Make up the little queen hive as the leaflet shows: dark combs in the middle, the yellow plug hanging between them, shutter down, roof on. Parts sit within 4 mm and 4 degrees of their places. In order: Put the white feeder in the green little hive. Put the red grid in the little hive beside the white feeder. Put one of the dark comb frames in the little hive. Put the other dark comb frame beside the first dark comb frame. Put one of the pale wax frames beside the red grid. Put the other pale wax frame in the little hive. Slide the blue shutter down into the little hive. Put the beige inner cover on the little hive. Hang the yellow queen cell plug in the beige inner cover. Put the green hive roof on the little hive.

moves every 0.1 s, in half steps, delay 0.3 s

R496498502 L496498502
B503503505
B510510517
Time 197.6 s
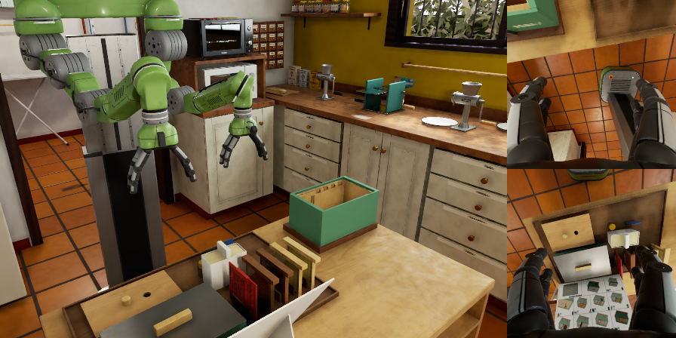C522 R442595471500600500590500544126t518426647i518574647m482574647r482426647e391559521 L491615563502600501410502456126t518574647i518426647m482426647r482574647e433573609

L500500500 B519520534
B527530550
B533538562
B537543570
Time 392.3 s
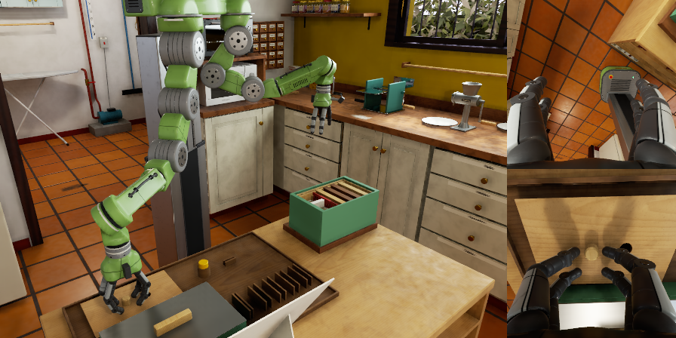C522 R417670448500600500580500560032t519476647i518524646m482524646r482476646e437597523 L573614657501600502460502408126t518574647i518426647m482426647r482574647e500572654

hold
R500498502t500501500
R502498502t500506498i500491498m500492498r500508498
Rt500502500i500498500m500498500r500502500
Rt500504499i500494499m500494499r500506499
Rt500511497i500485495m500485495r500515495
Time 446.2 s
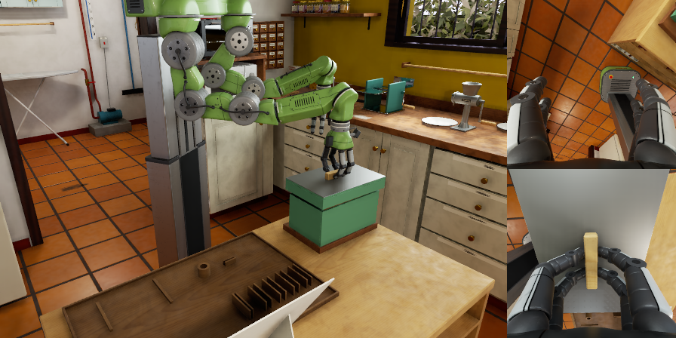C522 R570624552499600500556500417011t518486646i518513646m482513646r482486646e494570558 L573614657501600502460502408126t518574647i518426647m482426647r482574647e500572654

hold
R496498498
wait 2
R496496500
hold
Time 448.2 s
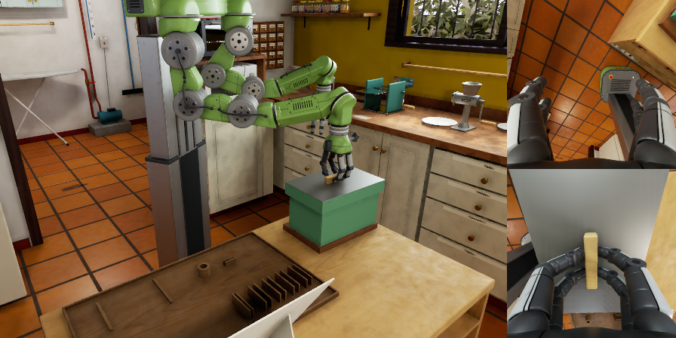C522 R569627551500600500556500417011t518486646i518513646m482513646r482486646e493572558 L573614657501600502460502408126t518574647i518426647m482426647r482574647e500572654

R496502500
R496502500
R496502500
R498502500
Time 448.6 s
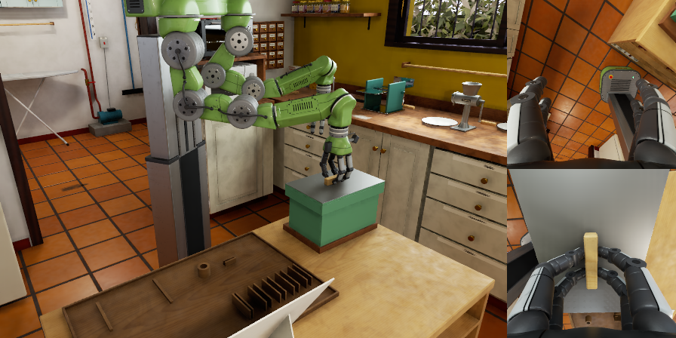C522 R569629551500600500556500417011t518486646i518513646m482513646r482486646e493573558 L573614657501600502460502408126t518574647i518426647m482426647r482574647e500572654

R498504500
R498504500
R498504498
R498504498
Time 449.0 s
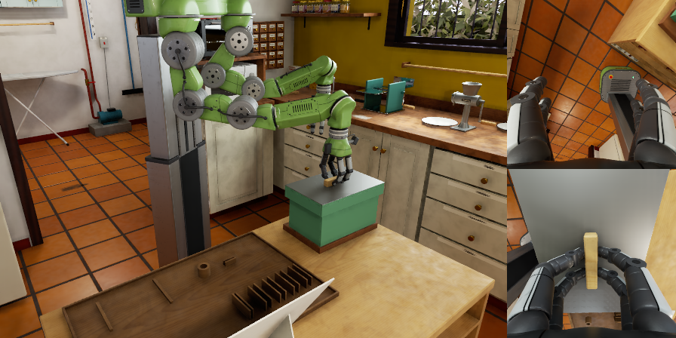C522 R569630551501600500556500417011t518486646i518513646m482513646r482486646e493573558 L573614657501600502460502408126t518574647i518426647m482426647r482574647e500572654

R498506498
R498496500
hold
hold
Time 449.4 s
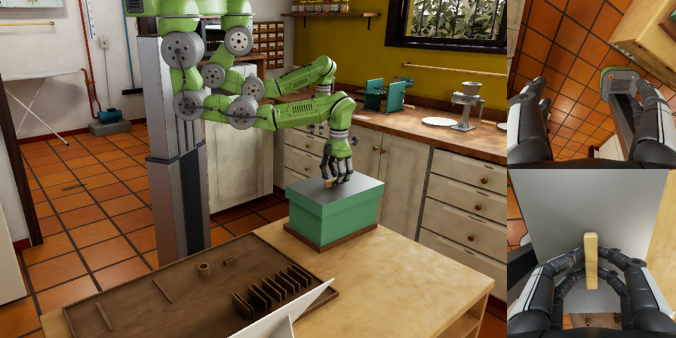C522 R569630551501600500556500417011t518486646i518513646m482513646r482486646e493573558 L573614657501600502460502408126t518574647i518426647m482426647r482574647e500572654

hold
hold
hold
R496500498t500523489i500467480m500468482r500532482
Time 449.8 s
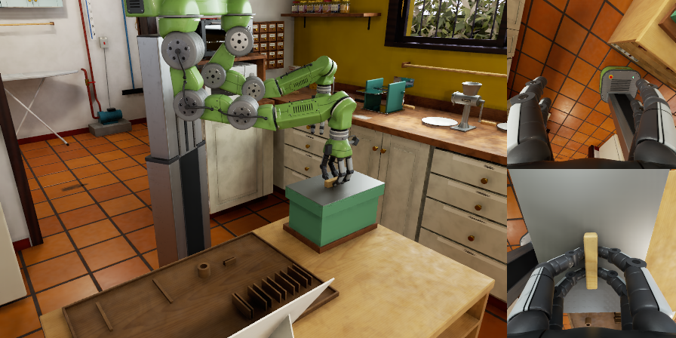C522 R569630551501600500556500417011t518486646i518513646m482513646r482486646e493573558 L574614657501600502460502408126t518574647i518426647m482426647r482574647e500572654

Rt500508497i500487495m500488496r500512496
Rt500499500i500501500m500501500r500500501
Rt500499500i500501500m500501500r500499500
Rt500499500i500501500m500501500r500499500
